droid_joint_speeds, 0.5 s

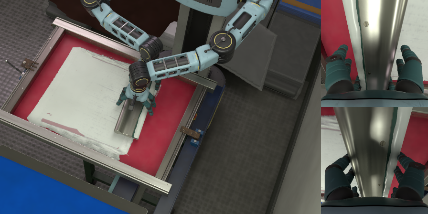R joints 66 28 -76 104 -112 99 155, 433 -66 79, 2 -4 -100, -13 99 -4, 87, tips 19 -50 131, 19 53 131, -19 53 131, -19 -51 132. L joints 85 -7 -93 45 -92 83 -31, 549 -52 87, 0 -2 -100, 12 -99 2, 112, tips 19 65 131, 19 -66 131, -19 -66 131, -19 63 132. Torso joints 730. Camera 1396 270 1778, -46 -12 -88, -39 92 8

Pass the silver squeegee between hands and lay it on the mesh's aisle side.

[0.00, 0.00, 0.00, 0.00, 0.00, 0.00, 0.00, 0.36, 0.000, 0.000, 0.000, 0.000, 0.000, 0.000, 0.000, 0.000, 0.000, 0.000, 0.000, 0.000, 0.10, 0.04, 0.05, 0.07, 0.04, 0.09, 0.03, 0.00, 0.000, 0.000, 0.000, 0.000, 0.002, 0.000, 0.000, 0.000, 0.000, 0.000, 0.000, 0.000, 0.000]
